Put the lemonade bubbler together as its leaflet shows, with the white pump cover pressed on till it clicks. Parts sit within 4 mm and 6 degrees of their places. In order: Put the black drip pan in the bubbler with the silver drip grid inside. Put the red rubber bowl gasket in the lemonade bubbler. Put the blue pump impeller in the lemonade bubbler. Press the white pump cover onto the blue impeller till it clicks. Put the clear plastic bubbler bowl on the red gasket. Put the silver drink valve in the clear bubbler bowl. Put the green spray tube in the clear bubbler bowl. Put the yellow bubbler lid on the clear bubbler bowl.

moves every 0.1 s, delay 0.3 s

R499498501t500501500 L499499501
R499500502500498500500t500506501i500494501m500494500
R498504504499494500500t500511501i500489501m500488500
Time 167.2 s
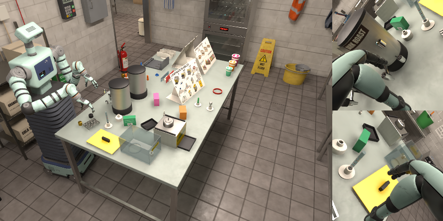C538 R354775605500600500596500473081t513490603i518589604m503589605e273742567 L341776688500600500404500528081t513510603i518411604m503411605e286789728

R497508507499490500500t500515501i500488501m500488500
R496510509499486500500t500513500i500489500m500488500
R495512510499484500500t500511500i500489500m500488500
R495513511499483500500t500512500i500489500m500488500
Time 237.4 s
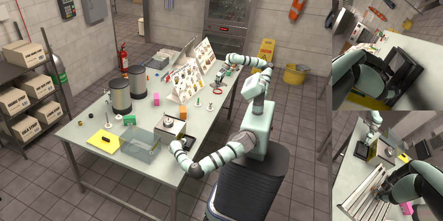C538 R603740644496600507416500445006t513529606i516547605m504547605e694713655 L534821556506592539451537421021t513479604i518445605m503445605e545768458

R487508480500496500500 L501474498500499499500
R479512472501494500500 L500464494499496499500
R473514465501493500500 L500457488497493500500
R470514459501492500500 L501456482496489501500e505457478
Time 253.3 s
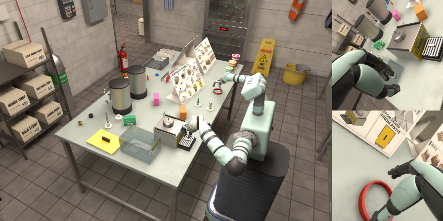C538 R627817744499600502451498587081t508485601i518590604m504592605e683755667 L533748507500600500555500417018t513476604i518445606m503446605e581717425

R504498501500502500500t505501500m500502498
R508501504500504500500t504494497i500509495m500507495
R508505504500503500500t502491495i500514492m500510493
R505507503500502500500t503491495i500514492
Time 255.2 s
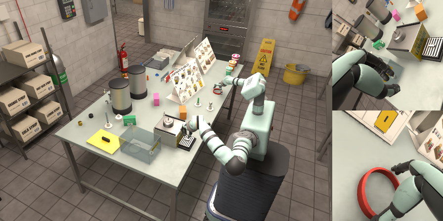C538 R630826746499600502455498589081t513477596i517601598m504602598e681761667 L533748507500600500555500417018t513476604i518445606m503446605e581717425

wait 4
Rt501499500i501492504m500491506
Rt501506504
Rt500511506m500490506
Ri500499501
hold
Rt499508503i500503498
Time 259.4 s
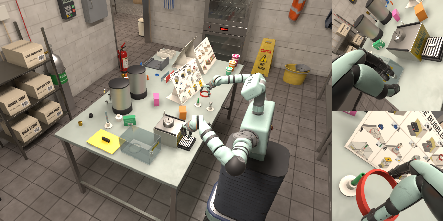C538 R585795688496600501437496577081t516487602i518588604m504592605e677748669 L533748507500600500555500417018t513476604i518445606m503446605e581717425

R470486459500495501500
R470486459500495501500
R470486458499495501500
R470486459499495501500
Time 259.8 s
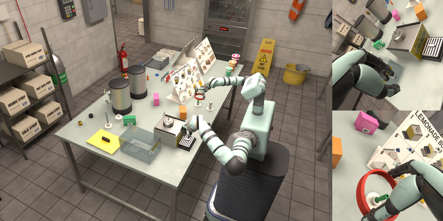C538 R571789670495600500431496572081t516487602i518588604m504592605e662754669 L533748507500600500555500417018t513476604i518445606m503446605e581717425

R471487459499495501500
R471487459499495501500
R471486459500495501500
R470486459500495501500
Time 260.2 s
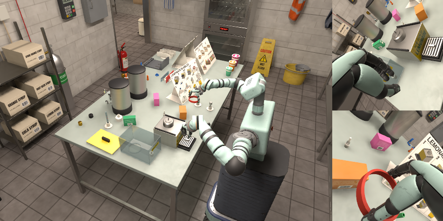C538 R557784652494600499426496567081t516487602i518588604m504592605e644756666 L533748507500600500555500417018t513476604i518445606m503446605e581717425

R470486459499495501500
R471486459499495501500
R471486459499496502500
R471486459500496502500
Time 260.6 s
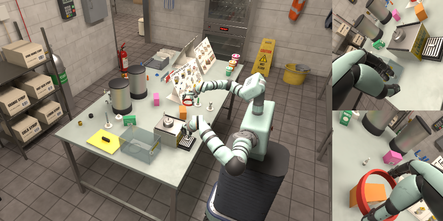C538 R542779633494600498421496561081t516487602i518588604m504592605e625755659 L533748507500600500555500417018t513476604i518445606m503446605e581717425

R471487459500495501500
R471487460499495501500
R471487460499495502500
R471488460499495502500
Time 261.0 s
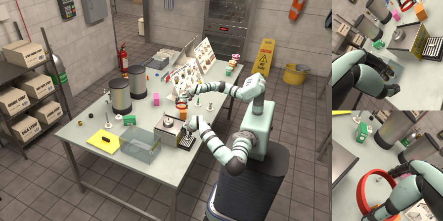C538 R526773613493600497416496555081t516487602i518588604m504592605e609751646 L533748507500600500555500417018t513476604i518445606m503446605e581717425

R471492460499495502500
R472498461499495502500
R477513468500496502500
R484526478500498502500
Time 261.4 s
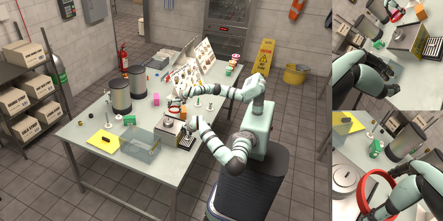C538 R514769596493600496413496549081t516487602i518588604m504592605e596747630 L533748507500600500555500417018t513476604i518445606m503446605e581717425

R492526490
R499521499499499501500
R502512502
hold
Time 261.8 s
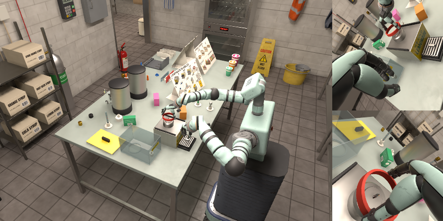C538 R506779586492600495411495546081t516487602i518588604m504592605e592750619 L533748507500600500555500417018t513476604i518445606m503446605e581717425

hold
hold
hold
hold
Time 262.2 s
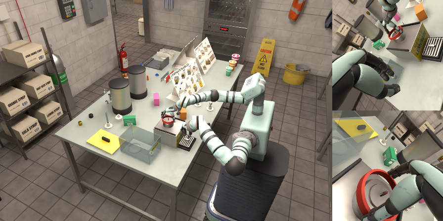C538 R506781586491599495411495545081t516487602i518588604m504592605e592752619 L533748507500600500555500417018t513476604i518445606m503446605e581717425

R502499502
hold
R502498501
R502498501
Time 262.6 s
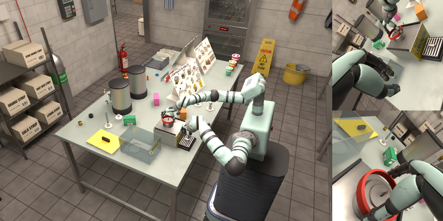C538 R506781586491599495411495545081t516487602i518588604m504592605e592752620 L533748507500600500555500417018t513476604i518445606m503446605e581717425

hold
R502498501501500500500
R502498500502500500500
R502499500503500499500
R502499500504500499500
R502499500504500500500
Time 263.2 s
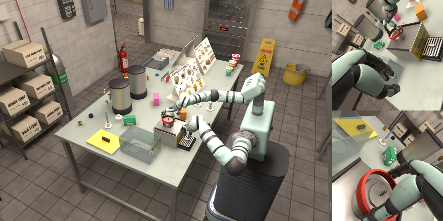C538 R506781586491600496411494545081t516487602i518588604m504592605e592752619 L533748507500600500555500417018t513476604i518445606m503446605e581717425

R502499500504500500500
R502499500504500499500
R501500501503500499500
R501501500503500500500
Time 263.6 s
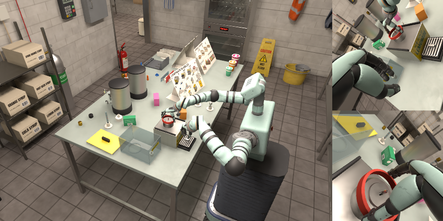C538 R506782586493600502411493545081t516487602i518588604m504592605e591752618 L533748507500600500555500417018t513476604i518445606m503446605e581717425

R502502500
R502503501501500500500
R502503501
R502503500
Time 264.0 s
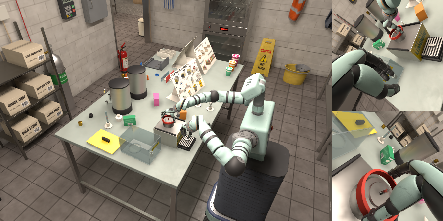C538 R506783586494600506411491544081t516487602i518588604m504592605e591752616 L533748507500600500555500417018t513476604i518445606m503446605e581717425

R502504500
R502504501
R502503501
R501503501
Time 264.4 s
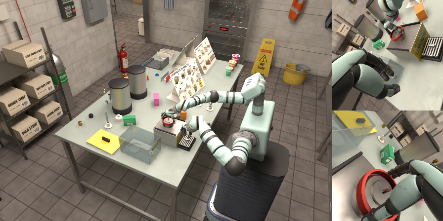C538 R506785587494600507411491544081t516487602i518588605m504592605e591753616 L533748507500600500555500417018t513476604i518445606m503446605e581717425

R501504501
R502504500
R502503500
R502503500
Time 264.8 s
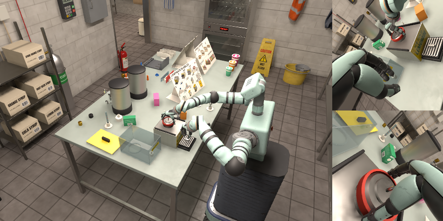C538 R506787587494600507411491544081t516487602i518588605m504592605e591754616 L533748507500600500555500417018t513476604i518445606m503446605e581717425

R502504500
R502504501
R502504501
R502504501t497501500m499499500
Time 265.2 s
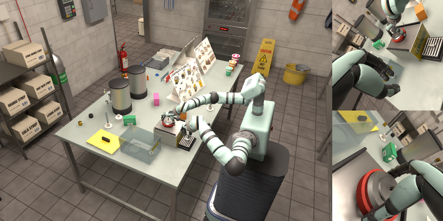C538 R506790587494600507411491544081t516487602i518588605m504592605e592756616 L533748507500600500555500417018t513476604i518445606m503446605e581717425

Rt495501500
R503501500t494504500
Rt494507501
R502498501500500500500t494507501
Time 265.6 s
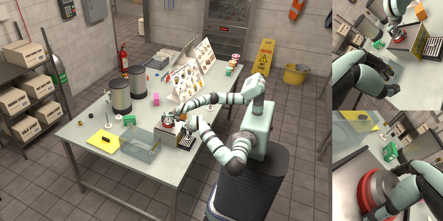C538 R506792587494600507411491544081t515487602i518589604m504592605e592756616 L533748507500600500555500417018t513476604i518445606m503446605e581717425

R502498500t496507502
hold
hold
hold
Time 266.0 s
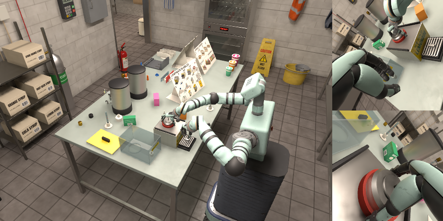C538 R506791587493600507411491544081t511489602i518589604m503591605e592756616 L533748507500600500555500417018t513476604i518445606m503446605e581717425

hold
Rt500501500i500495501
Rt500500501i500498501
Rt499500500i500501500
Rt499500499i500502499m500501499
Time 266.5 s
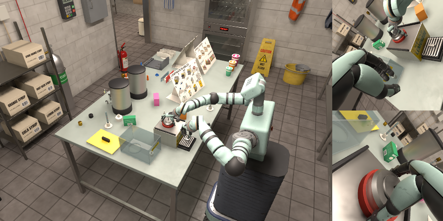C538 R506791587493600507411491545081t510488602i518590604m503591605e592756616 L533748507500600500555500417018t513476604i518445606m503446605e581717425

Rt499500500i500502499m500503499
Rt500499499i500503498m500504498
Rt500497498i500505497m500506497
Rt502492495i499510493m500509494
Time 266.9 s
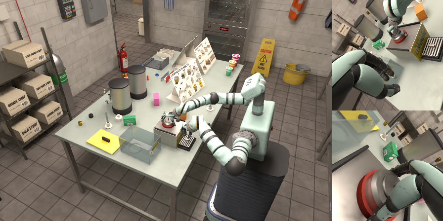C538 R506791587494600507411491545081t509485601i518591603m503592604e592756616 L533748507500600500555500417018t513476604i518445606m503446605e581717425

Rt505489494i499516488m500510493
Rt504492496i500514490m500507495
Rt502496497i500505496
Rt501499499
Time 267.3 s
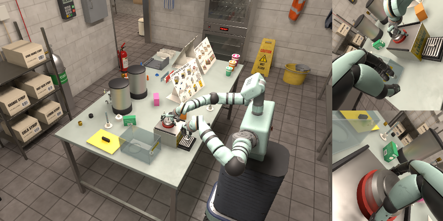C538 R506792587494600507411491544081t512477596i517602596m503603598e592756616 L533748507500600500555500417018t513476604i518445606m503446605e581717425

hold
Rt499500499
hold
hold
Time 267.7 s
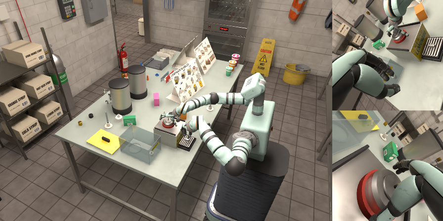C538 R506792587494600507411491544081t514475595i518604595m503605597e592756616 L533748507500600500555500417018t513476604i518445606m503446605e581717425

hold
R502487501
R502473501
R502461501
R503453502
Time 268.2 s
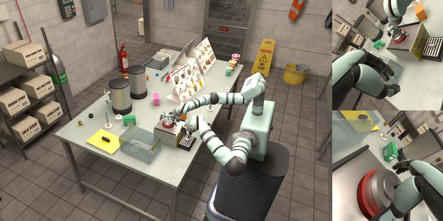C538 R506790587494600507411491544081t513475595i518604595m503605597e592755616 L533748507500600500555500417018t513476604i518445606m503446605e581717425

R512455507499499499500
R524460514499497499500
R534470522500495499500
R541480527499494499500e520497543
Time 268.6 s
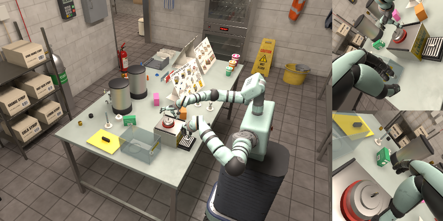C538 R508771588494600506410492544081t513475595i518604595m503605597e591747618 L533748507500600500555500417018t513476604i518445606m503446605e581717425

R544487528499493498500
R545490528499493498500
R544491528499493498500
R545491528499493497500
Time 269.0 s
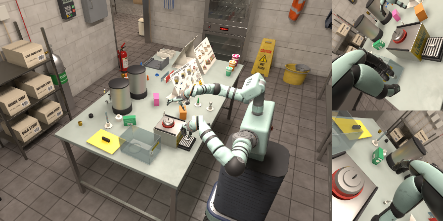C538 R527761600494600505406492534081t513475595i518604595m503605597e600746637 L533748507500600500555500417018t513476604i518445606m503446605e581717425

R545491528499494497500
R545492528499494498500
R545492528499493497500e541502528
R545491528499493497500e542502524
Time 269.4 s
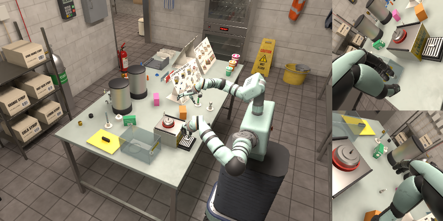C538 R544758610494600503404494526081t513475595i518604595m503605597e616745653 L533748507500600500555500417018t513476604i518445606m503446605e581717425

R545491528499493497500
R545492528499493498500
R545492528500493498500
R545491528500493497500e551499511
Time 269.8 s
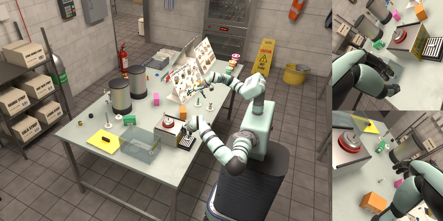C538 R564754622496600501401496515081t513475595i518604595m503605597e636745665 L533748507500600500555500417018t513476604i518445606m503446605e581716425

R545491528499493497500e553500507
R544492528499494498500e555500503
R542492526499494498500e550501499
R539492523500494497500e541503497
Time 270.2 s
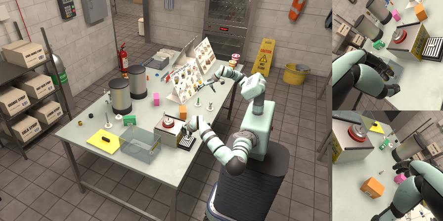C538 R584751634498600500400498504081t513475595i518604595m503605597e660745670 L533748507500600500555500417018t513476604i518445606m503446605e581717425

R530494518500495497500
R521496513500497498500
R511498507
hold
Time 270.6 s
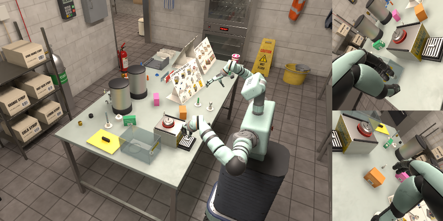C538 R600748644499600499400499495081t513475595i518604595m503605597e678747668 L533748507500600500555500417018t513476604i518445606m503446605e581717425

hold
hold
hold
hold
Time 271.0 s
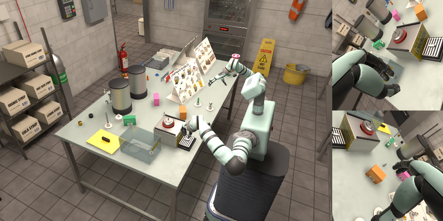C538 R602748646500600500400500494081t513475595i518604595m503605597e680748668 L533748507500600500555500417018t513476604i518445606m503446605e581717425

R501499499
R501499498
hold
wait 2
B500502500
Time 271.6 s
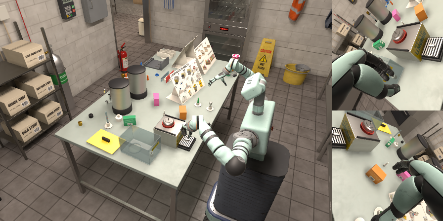C538 R602748646501600500400501495081t513475595i518604595m503605597e680747668 L533748507500600500555500417018t513476604i518445606m503446605e581717425

B499508500
B499517500
B498525500
B497533500
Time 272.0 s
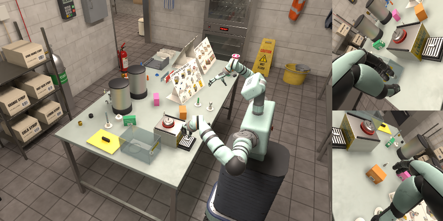C538 R602748645500600499400500495081t513475595i518604595m503605597e680747666 L533748507500600500555500417018t513476604i518445606m503446605e580717423

B497541500
B496548500
B495554500
B495559500
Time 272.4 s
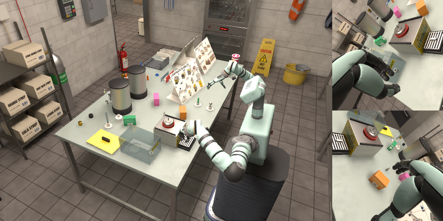C538 R597748631500600499400500495081t513475595i518604595m503605597e674747653 L527748493500600500555500417018t513476604i518445606m503446605e575716410

B495563501
B495565501
B495567500
B495568500
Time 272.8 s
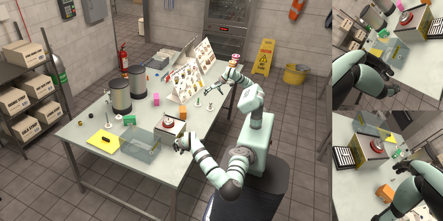C538 R587748607500600499400500494081t513475595i518604595m503605597e665747629 L517748469500600500555500417018t513476604i518445606m503446605e566717386

B495567500
B495565500
B495562500
B495558500
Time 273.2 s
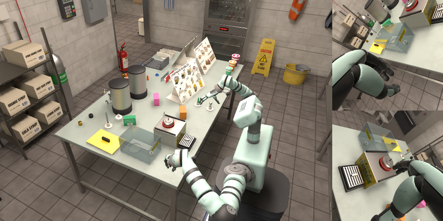C538 R575748579501600500400501494081t513475595i518604595m503605597e653747601 L506748440500600500555500417018t513476604i518445606m503446605e554717358

B495553500
B496547500
B497540500
B498532501
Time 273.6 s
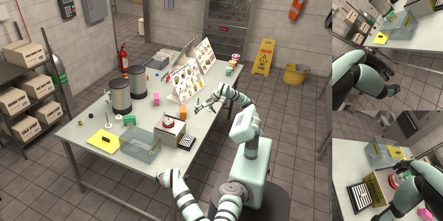C538 R565748554501600500400501494081t513475595i518604595m503605597e644747577 L496748415500600500555500417018t513476604i518445606m503446605e544717333

B498524501
B498516500
B499507499
B500503497
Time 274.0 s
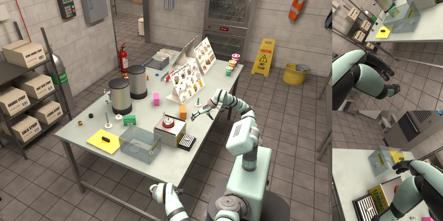C538 R559748540501600500400501494081t513475595i518604595m503605597e638748563 L490748401500600500555500417018t513476604i518445606m503446605e538717320

B500505492
B500510486
B500514479
B501519472
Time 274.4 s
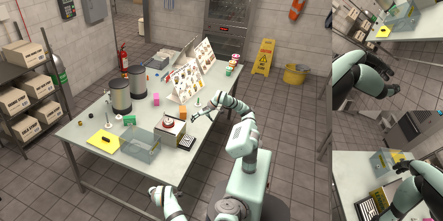C538 R561748539500600499400500496081t513475595i518604595m503605597e638747560 L489748402500600500554500416018t513476604i518445606m503446605e536717318

B501524466
B500528460
B501531454
B503535448
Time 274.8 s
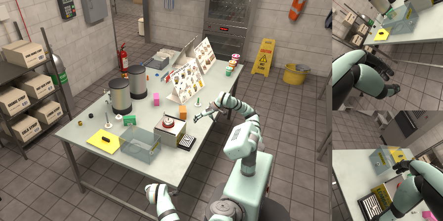C538 R566748534501600499400501505081t513475595i518604595m503605597e645747550 L482748404500600500546500411018t513476604i518445606m503446605e524717317

B504539443
B503542439
B502545435
B501548432
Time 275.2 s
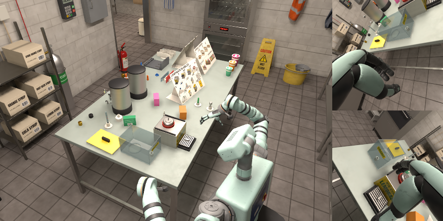C538 R576749530500600499402501520081t513475595i518604595m503605597e657745529 L474747413499600499533499406018t513476604i518445606m503446605e503716316

B501550429
B502552425
B503553422
B504554420
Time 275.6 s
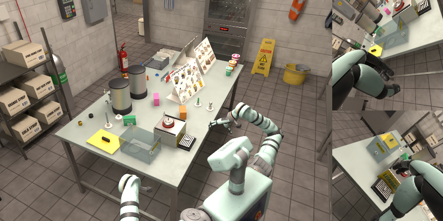C538 R586746510500600501408500540081t513475595i518604595m503605597e666746499 L462747417500600501512501401018t513476604i518445606m503446605e469716325

B504556419
B503557419
B504558419
B505558419
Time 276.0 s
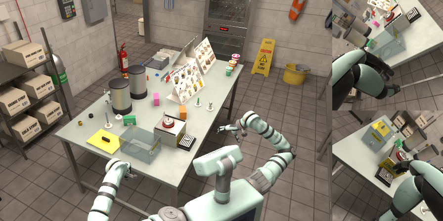C538 R595748498500600499421501561081t513475595i518604595m503605597e669747462 L452748439500600499487499401018t513476604i518445606m503446605e434717344

B504556418
B503553420
B502552422
B502552424
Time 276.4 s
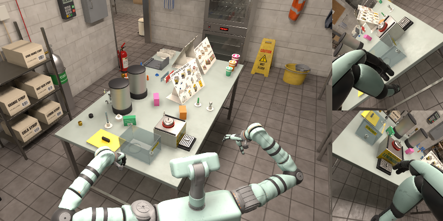C538 R599747476500600500439500579081t513475595i518604595m503605597e662749423 L446747454499600501462500407018t513476604i518445606m503446605e405716369

B503551427
B503549431
B502546434
B501542438
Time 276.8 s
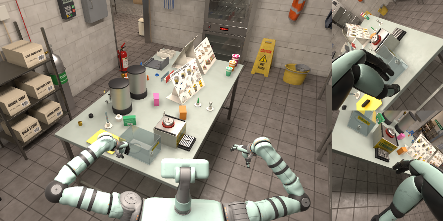C538 R598747458500600499459501591081t513475595i518604595m503605597e647747393 L444749474500600500442500419018t513476604i518445606m503446605e385717400

B501538443
B502535449
B501532454
B501528459
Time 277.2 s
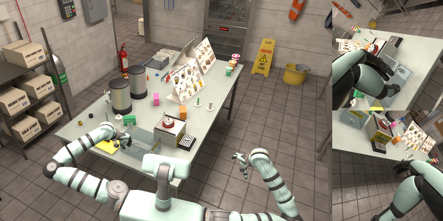C538 R595748443500600499478500598081t513475595i518604595m503605597e630747370 L447748488500600500427500432018t513476604i518445606m503446605e374717427

B501524465
B500520472
B500516478
B500511484
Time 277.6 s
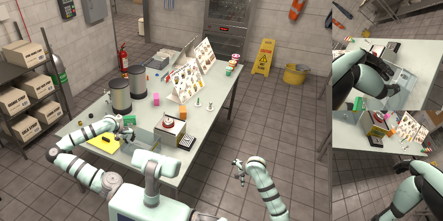C538 R590748433500600499492501600081t513475595i518604595m503605597e616747356 L450748499500600500418500443018t513476604i518445606m503446605e370717447

B500506491
B500503497
B500503500
B500507500
